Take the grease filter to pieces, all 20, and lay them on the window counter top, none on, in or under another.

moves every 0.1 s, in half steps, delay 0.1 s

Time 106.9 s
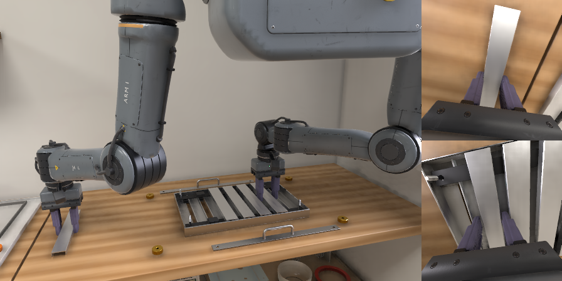C515 R540606475501600500403501476034e595544404 L395611442501600501403501477034e461542384

hold
hold
R500496500 L500496500
R500480500500500502490 L502474500
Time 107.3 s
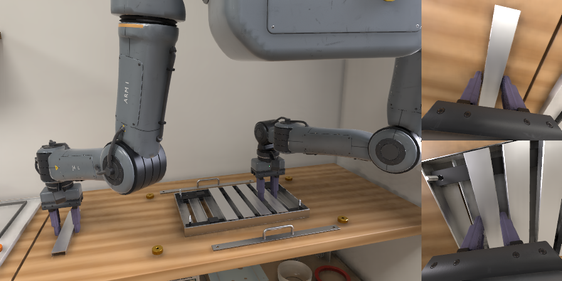C515 R540606475501600500403501476034e595544404 L395611442501600501403501477040e461542384

R504462501 L508450502
R521456506 L535444511
R541462510 L564450519
R564478515 L589466522
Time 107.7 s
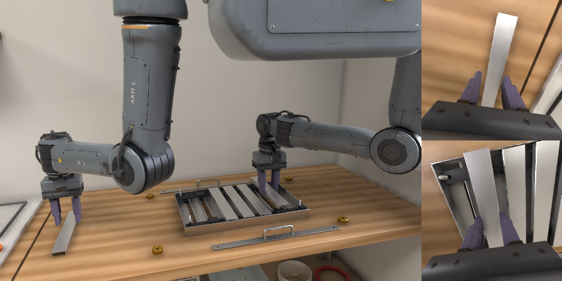C515 R543598476500600500403500476033e597544402 L400601444500600501403501477040e470543386

R582492520 L601480524
R588498521 L607494525
R588500521 L609500528
R587500523 L607502527
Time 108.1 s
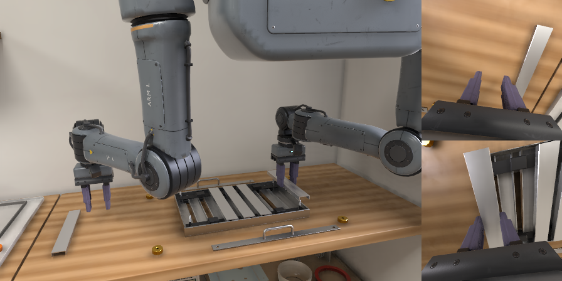C515 R561596481500600500403500476033e599544398 L423597449500600501403500477040e480544379

R591500524 L607502527
R593498524500502498500 L605502527
R593496523 L605500525
R591496522 L604498523
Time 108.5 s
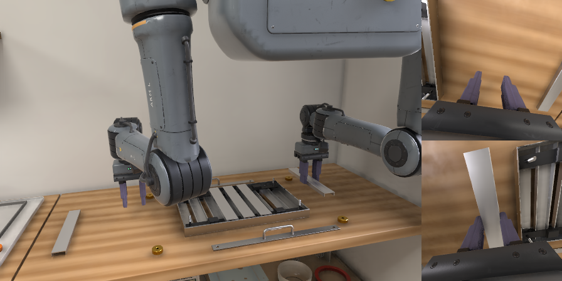C515 R581596486500600500403500477033e598544397 L446597455500600500403500477040e483543372

R590498520 L602496520
R589502522 L602498522
R591506526 L606500523
R588510528 L608502523
